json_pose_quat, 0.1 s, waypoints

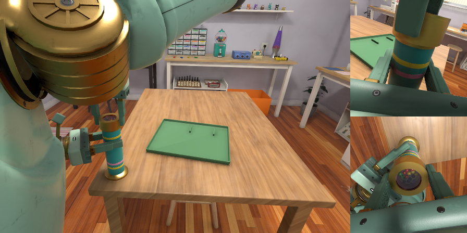R 336 -254 939, 0 1 -100, -33 -94 -1, 56. L 337 -265 877, 9 -100 0, -100 -9 0, 48. Camera -165 -269 1192, 84 -29 -45, -32 -95 2
{"right": {"position": [0.336, -0.254, 0.939], "rotation": [0.006, -0.986, 0.169, 0.001], "gripper": 0.056}, "left": {"position": [0.337, -0.265, 0.877], "rotation": [0.477, 0.520, -0.479, 0.522], "gripper": 0.048}}

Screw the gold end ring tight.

{"right": {"position": [0.337, -0.254, 0.940], "rotation": [0.001, -0.929, 0.371, 0.002], "gripper": 0.054}, "left": {"position": [0.338, -0.265, 0.876], "rotation": [0.478, 0.523, -0.478, 0.519], "gripper": 0.043}}
